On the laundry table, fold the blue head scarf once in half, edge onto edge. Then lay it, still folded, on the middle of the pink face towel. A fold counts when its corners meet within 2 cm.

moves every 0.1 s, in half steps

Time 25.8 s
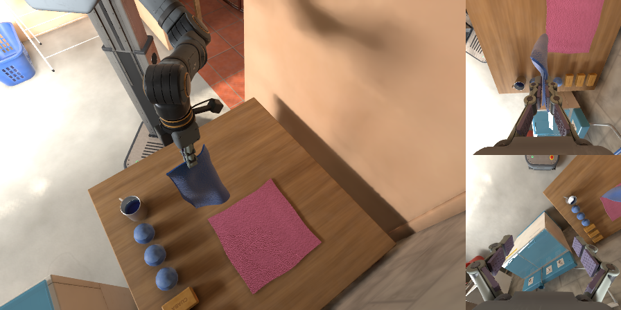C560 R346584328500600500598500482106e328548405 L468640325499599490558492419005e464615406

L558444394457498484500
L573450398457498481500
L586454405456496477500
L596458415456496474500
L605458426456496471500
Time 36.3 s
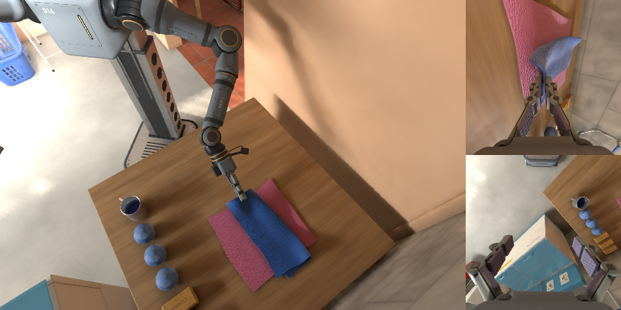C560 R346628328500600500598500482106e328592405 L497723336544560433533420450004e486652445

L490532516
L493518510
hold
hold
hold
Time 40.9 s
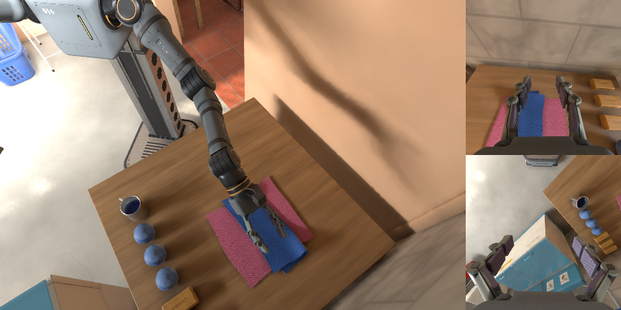C560 R346628328500600500598500482106e328591405 L518679288551551431421496439049e464658405

L524510476518522462503
L515508484512516473500
L506504494507508484500
hold
hold
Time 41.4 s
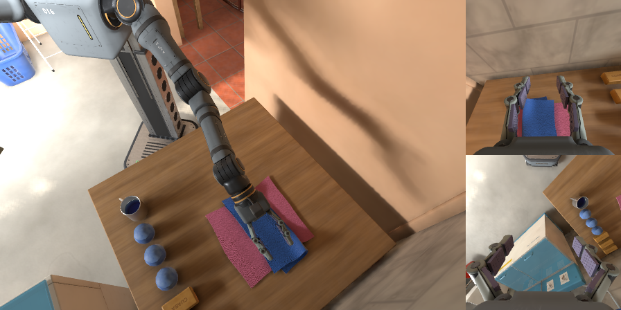C560 R346628328500600500598500482106e328591405 L520680284552548430417512446052e461656401

hold
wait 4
R497506509e500516497 L499502504e496504493
R497518509e500528497 L499514504e496516493
R497532509e500544497 L499530504e496532493
R496548507e500550497 L497544503e494544494
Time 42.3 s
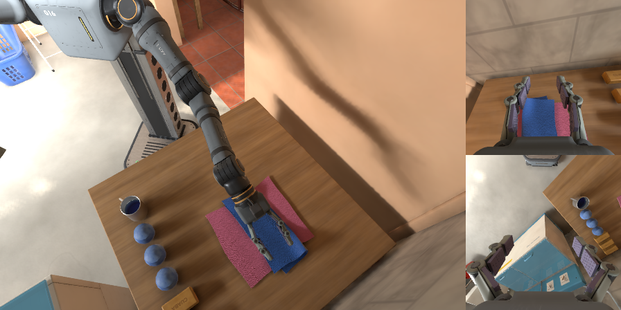C560 R346630328500600500598500482106e328594405 L520683284553548430417512446052e461659401

R496560507e501556499 L497558503e494550494
R496566507e500560497 L497562503e493554493
R497564509e500566497 L499560504e494556494
R497562509e500568494 L499558504e494556494
R497560509e501566496 L497554506e496556496
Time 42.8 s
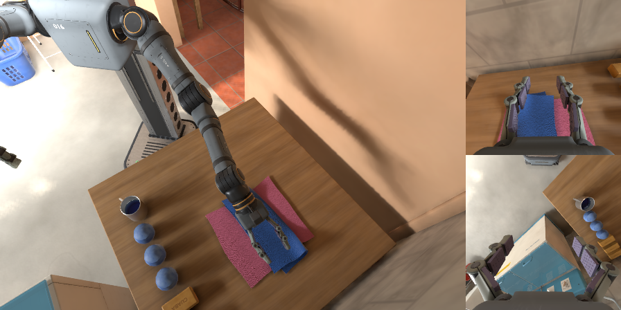C560 R346643328500600500598501482106e328605406 L520696284553548430417512446052e460671400

R497558509e499566496 L497552506e496554496
R497558509e499566496 L496554504e494554494
R497558509e499566496 L497554503e496554493
R497558509e499566496 L497556503e496554493
R497558509e499566496 L499552504e496554493
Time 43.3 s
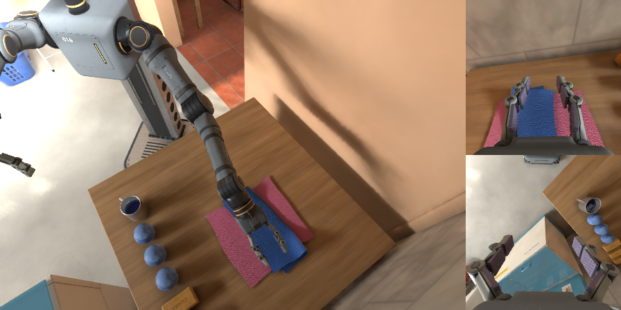C560 R346656328500600501598500482106e328618406 L520708284553548430417512446052e460683400

R497558509e499566496 L499554504e496554496
R497556509e499566496 L499552504e497554494
R496550507e500562497 L499548504e497554494
R496540507e499564496 L497536503e499548496
R496524507e498548493 L497522503e499532496
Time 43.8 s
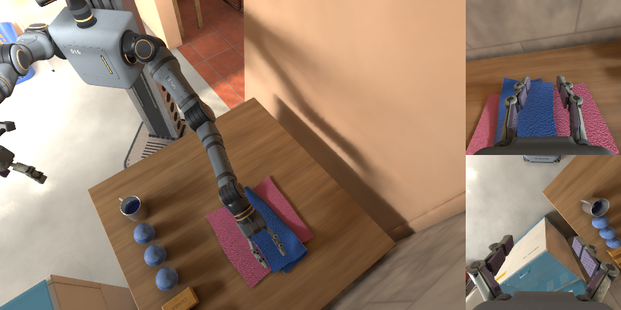C560 R346667328500600500598501482106e328630406 L520720284553548430417512446052e460695401

hold
hold
hold
hold
L499498504
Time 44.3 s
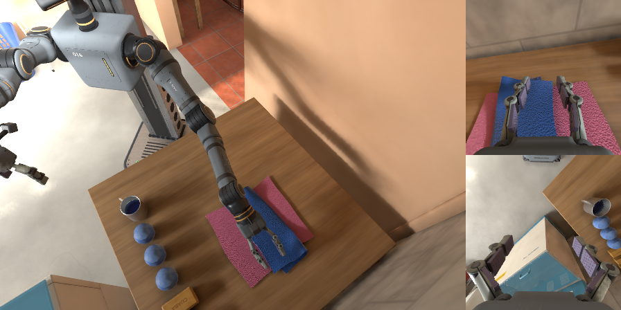C560 R346668328500600500598500482106e328633405 L520721284553548430417512446052e461697401

hold
L499500504500500500494
L497516503501500496500
L497534503504500493500
L496542501506498491500
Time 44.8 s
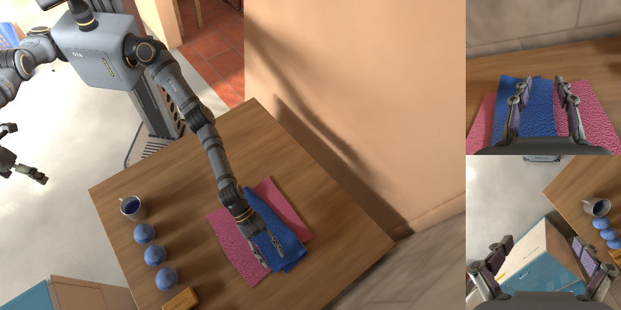C560 R346668328500600500598500482106e328633405 L520724284553548430417514446046e460698400

L496540501
L497532503
L497524503
L499514504
hold
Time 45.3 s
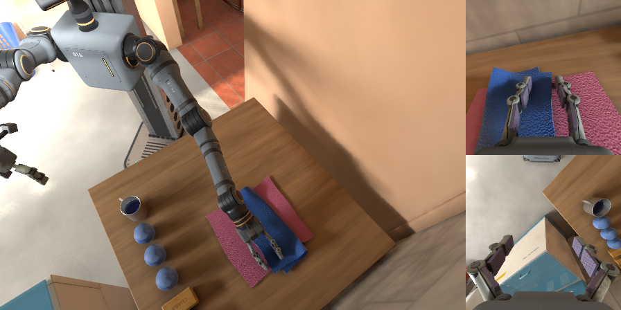C560 R346668328500600500598500482106e328633405 L520730284555547431418517446046e457698398

hold
R499502504
hold
hold
hold
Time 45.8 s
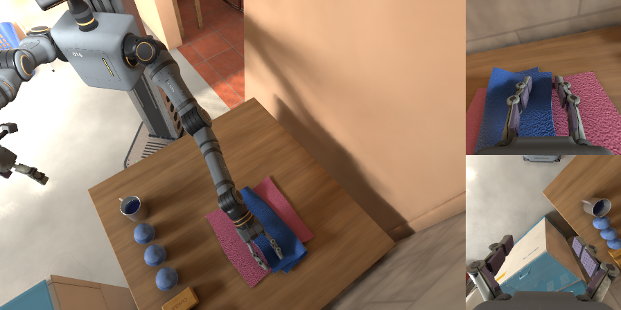C560 R346669328500600500598500482106e328633405 L520731284555547431418517446046e457698398

L499500504500500503500
L499496504499500504490
L500496506
L502496507
L503498508
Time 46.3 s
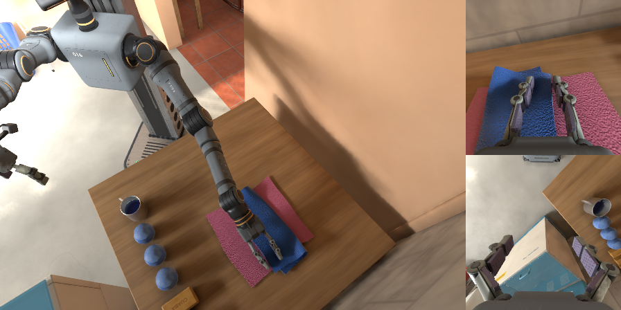C560 R346669328500600500598500482106e328634405 L521730284554548431418515445036e458698399

L503498508499500501500
L503496508493500513500
L504494510485500524496
L509492511478500534500
L509490511475500537500
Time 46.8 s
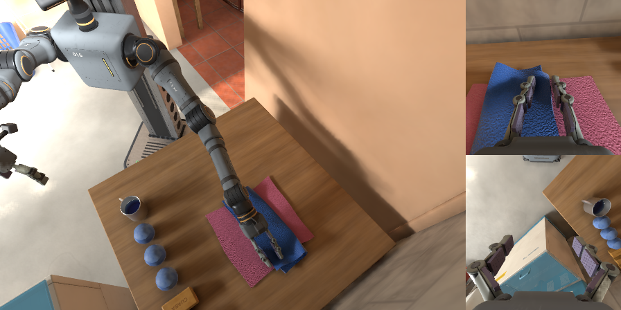C560 R346669328500600500598500482106e328633405 L522730285548548427417499445032e461698401

L512484514482500527500
L513478513
L513478513
L510480510499500501490
L503484508499500501490
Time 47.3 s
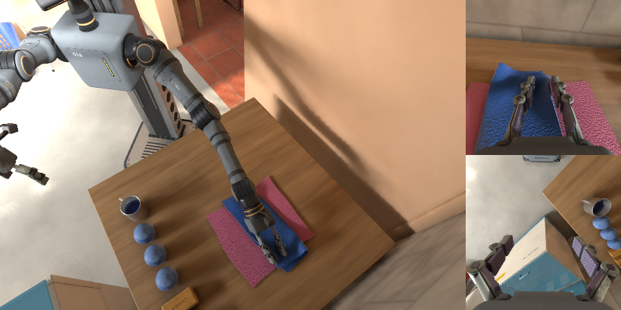C560 R346669328500600500598500482106e328634405 L524727287544548424417488445029e465697405

L502488507500500500469
L502490507
L504492507500500500500
L506490508499500501500
L506490508497500503500
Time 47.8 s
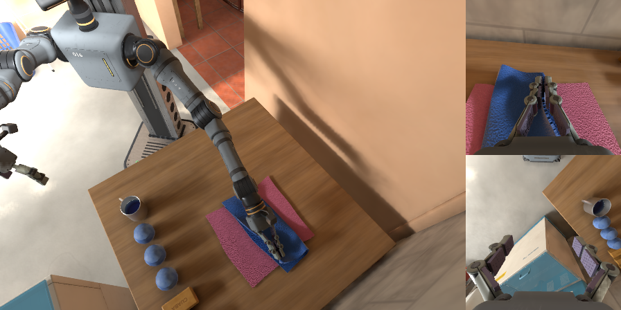C560 R346669328500600500598500482106e328633405 L526725288543548424417487445003e466697405

L504488507
L503490506
hold
L499494504
hold
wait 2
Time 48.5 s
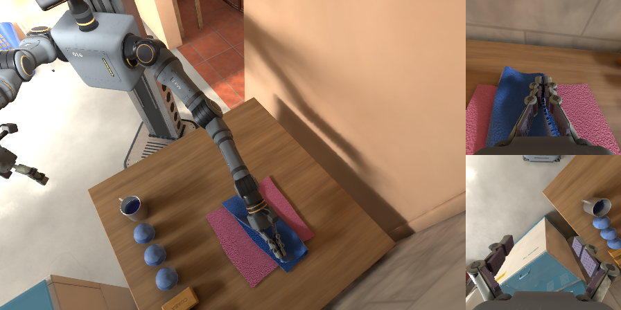C560 R346669328500600500598500482106e328633405 L526724288543548423417486445003e467696406

L504486504507500487500
L510478501514500474500
L513472498521500464500
L513476496522500460500
L510488496523500459500
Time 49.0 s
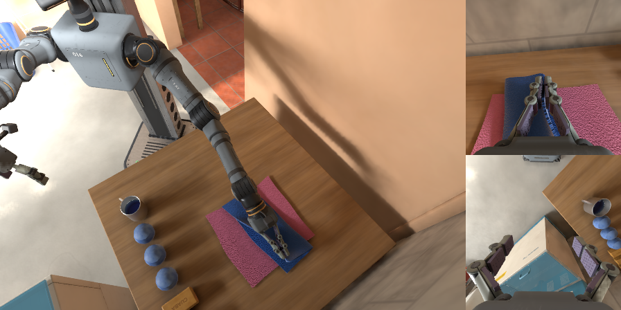C560 R346669328500600500598500482106e328633405 L529721287552547428417509446003e465695403

L507498496522500457500
L503508494523500459500
L498516493523500459500
L493522493521500464500
L489524495518500470500
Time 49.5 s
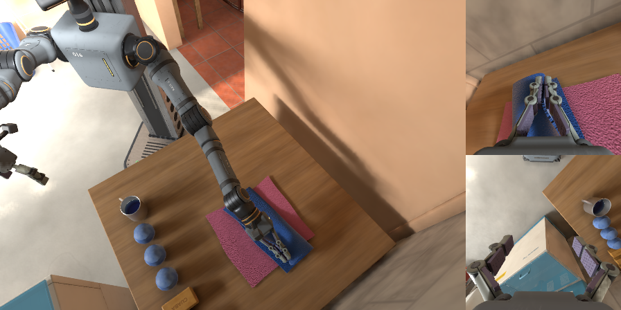C560 R346669328500600500598500482106e328633405 L530724285564542436423540450003e458693396

L489518497511500480500
hold
hold
hold
hold
L497496506500500500523
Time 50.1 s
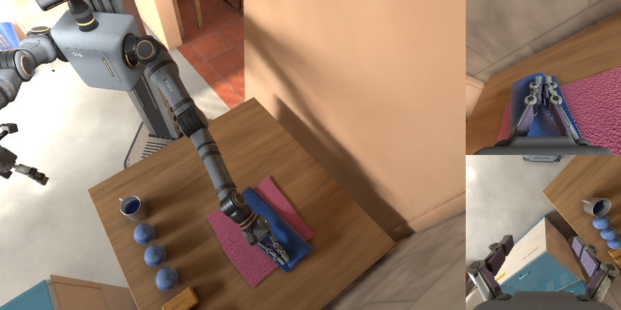C560 R346669328500600500598500482106e328633405 L529726284567540437426547452003e455692393

hold
hold
hold
hold
hold
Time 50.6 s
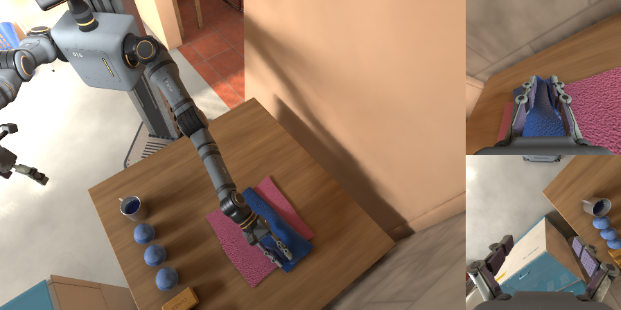C560 R346669328500600500598500482106e328633405 L529726284567540437426547452026e455692393

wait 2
L494496506
L492496503
L486494500
L480492495499500501500
L474486489496500504503
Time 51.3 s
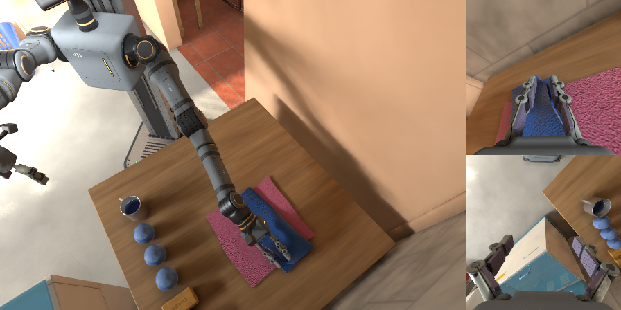C560 R346669328500600500598500482106e328633405 L527726284567540437426547452026e454692393

L469480486494500509500
L464466488492500511509
L457450492490500516500
L449436501489498520508
L444424509489498523500
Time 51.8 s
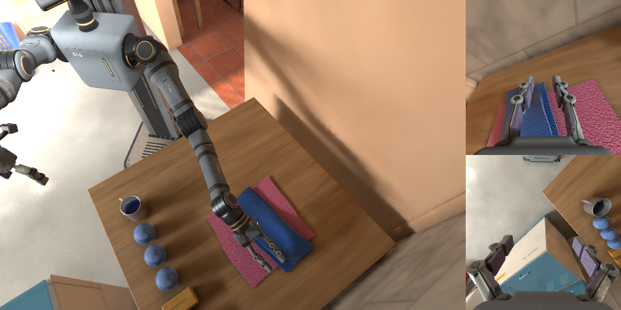C560 R346669328500600500598500482106e328633405 L520720281563542435422537449040e454695394

L438418515492498526511
L437416519493498527500
L434414519495498526511
L435414521495498526500
L447428518496498521500
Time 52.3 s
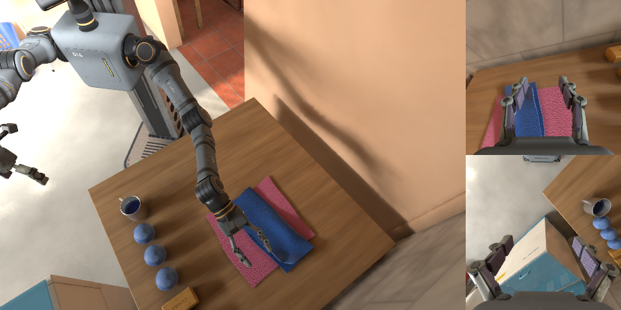C560 R346669328500600500598500482106e328633405 L507703284556550434418520446060e458697398

L466454512497500514500
hold
hold
hold
hold
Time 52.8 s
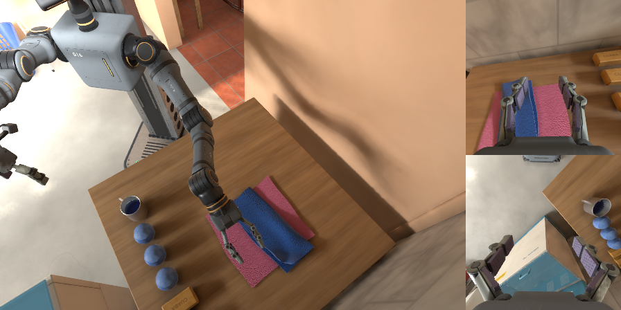C560 R346669328500600500598500482106e328633405 L503698285553552433417514446060e458696398

hold
hold
L500496503
hold
hold
L499496501
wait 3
L504492507500500500540
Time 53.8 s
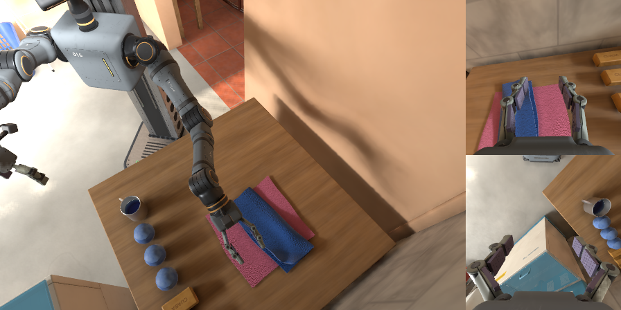C560 R346669328500600500598500482106e328633405 L503697285553552433417514446060e458696398

L511488511500500500540
L517484517500500500540
L517484517500500500540
L513488513500500500539
hold
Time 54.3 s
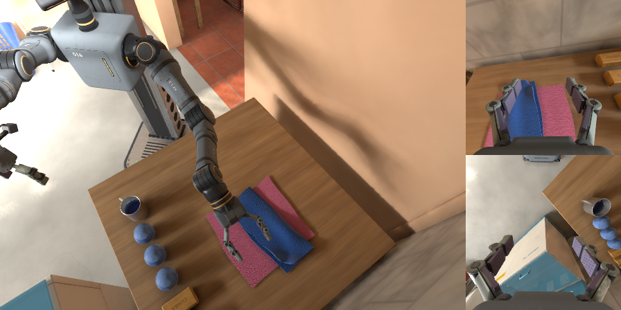C560 R346669328500600500598500482106e328633405 L506695287553552433417514446091e461695399

hold
hold
hold
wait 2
L513522507499498499483
L531548511497494497465
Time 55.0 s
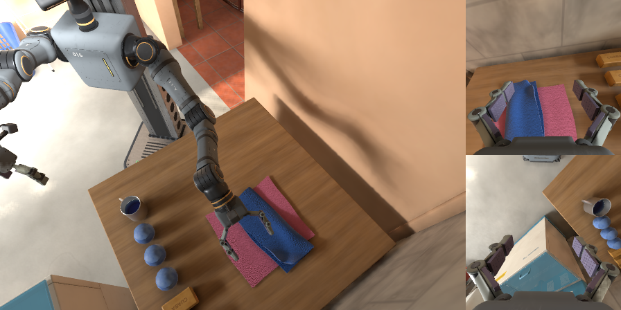C560 R346669328500600500598500482106e328633405 L506696287553552433417514446106e461695400

L545572513499492496500
L551576513497492494460
R499500507 L550576515497492494462
L548576516497492494460
L548574516497492494473
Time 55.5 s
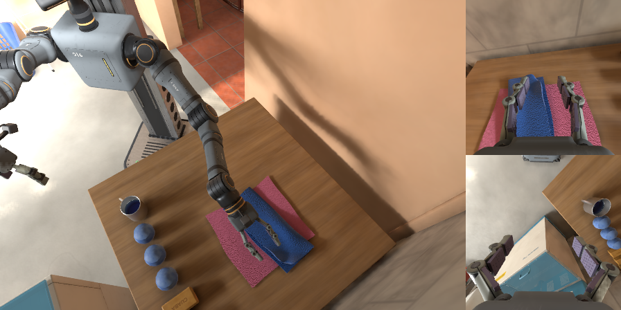C560 R346669328500600500598500482106e328633405 L517712289558549436421516441048e463699403

L544570515499492496500
L531548511
L514524508500496497500
hold
L499498504
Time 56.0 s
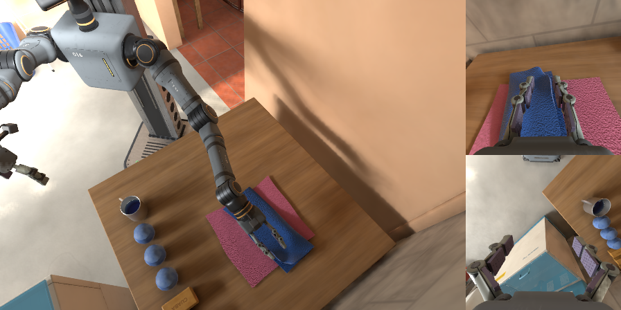C560 R346669328500600500598500482106e328633405 L523722291562548438424517438036e462700404

hold
hold
hold
L500514500496500504497
L501530496493500507500
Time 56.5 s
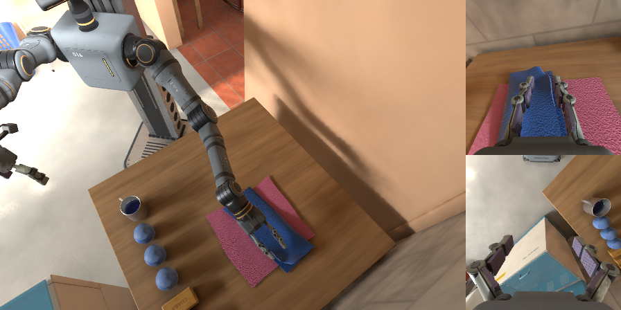C560 R346669328500600500598500482106e328633405 L523723290562548437424516437036e462700403

L501540496494500509500
L501534499494500506488
L501520504492500509500
L502510507487500513500
L504500510483500520500
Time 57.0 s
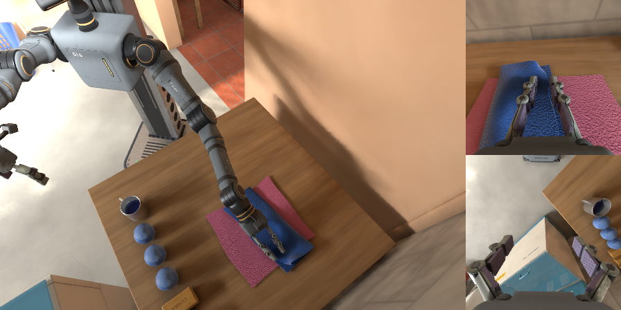C560 R346669328500600500598500482106e328633405 L524729290558548434423507437024e461700403

L506496511481500526500
L509496511476500530500
L507494510475500531500
L509492511481500523500
L509486511
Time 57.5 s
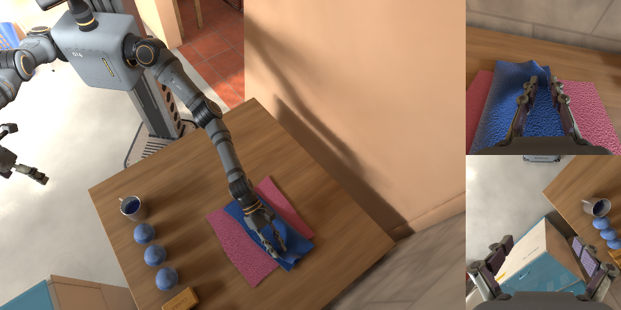C560 R346669328500600500598500482106e328633405 L526728291549547427424482437023e466700408

L507484510
L506480508
L503478508
L502478507
L500484506
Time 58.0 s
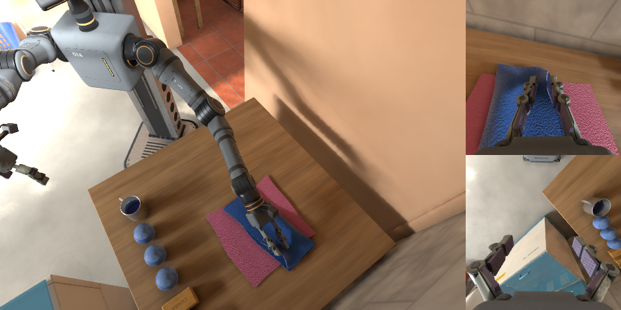C560 R346669328500600500598500482106e328633405 L527725292549547427424481438024e469699410

hold
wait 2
L494498503503500497500
L492504503506500494506
L483508500510500487500
L479512499514500483511
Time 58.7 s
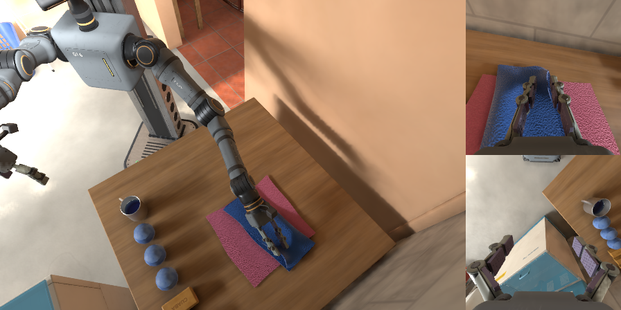C560 R346669328500600500598500482106e328633405 L526726292550548428424485437029e468699410

L476512493519500477500
L477508492521500476500
L480500492521500476500
L486488495517500477514
L493472496511500483500
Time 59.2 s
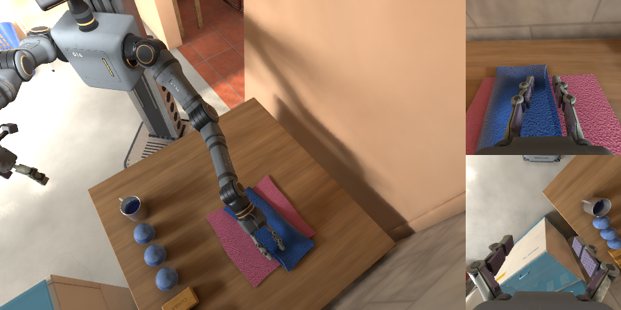C560 R346669328500600500598500482106e328633405 L522727290558548434423507437040e462701405

L497460497508500489520
L499450496506500491500
L500448497506500494500
L500462497504500496500
hold
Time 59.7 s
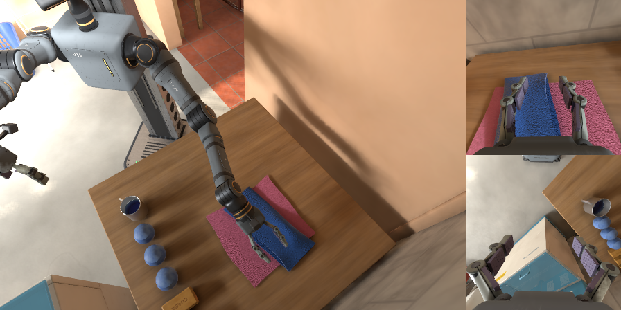C560 R346669328500600500598500482106e328633405 L522719289561548437423515438060e461699402

hold
L499496504
hold
hold
hold
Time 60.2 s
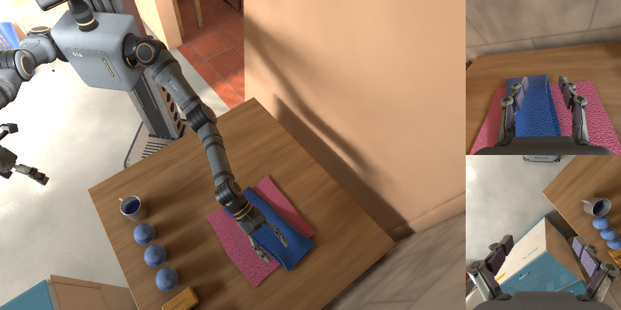C560 R346669328500600500598500482106e328633405 L523719289561548437423516438060e461698402

L482474502500502500512
L466450498501504501523
L452432495501508504500
L448426497501508504531
L448426497501508504500
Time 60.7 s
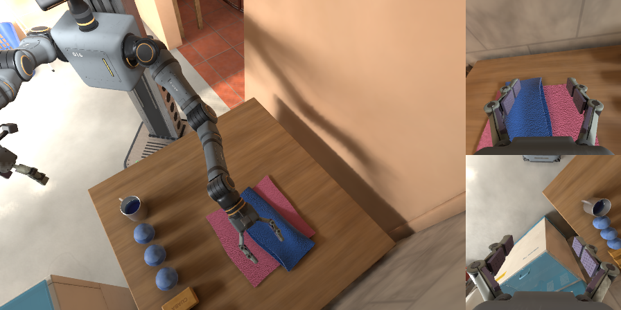C560 R346669328500600500598500482106e328633405 L515709288558550435421515441093e462698402

L448428497503508503519
L449428495504508504500
L450432496504508504500
L463448498501506504500
hold
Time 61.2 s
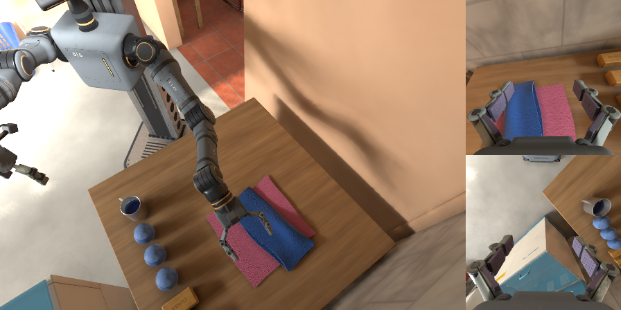C560 R346669328500600500598500482106e328633405 L506696287553552433417514445106e461695399

hold
hold
hold
hold
hold
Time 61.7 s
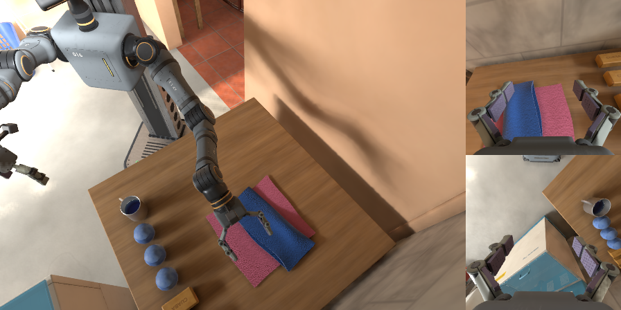C560 R346669328500600500598500482106e328633405 L505695287553553433417514445106e461695399

hold
hold
hold
hold
hold
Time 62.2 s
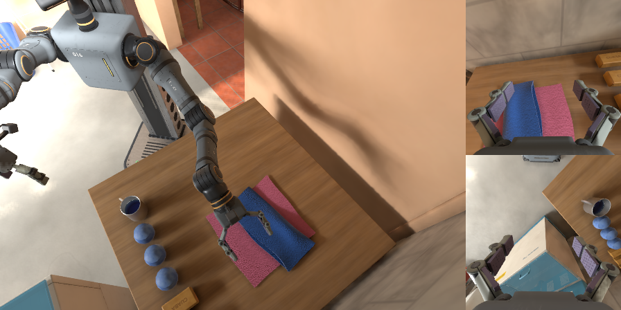C560 R346669328500600500598500482106e328633405 L506695287553553433417514445106e461695399

done
